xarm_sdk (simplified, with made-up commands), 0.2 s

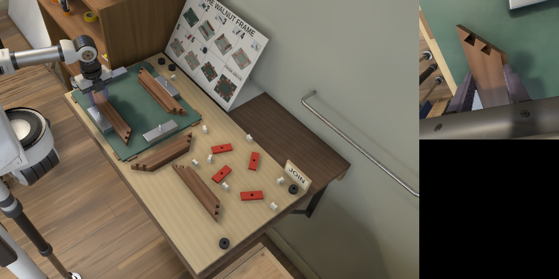R 522 316 51, 1 0 -100, 100 5 1, 42. Base. Camera 260 -658 1028, 39 49 -78, 82 -58 5
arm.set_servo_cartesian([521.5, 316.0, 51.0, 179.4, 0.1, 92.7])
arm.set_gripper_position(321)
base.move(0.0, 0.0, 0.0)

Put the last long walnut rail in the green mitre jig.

arm.set_servo_cartesian([520.5, 316.4, 50.9, 179.5, 0.2, 92.6])
arm.set_gripper_position(437)
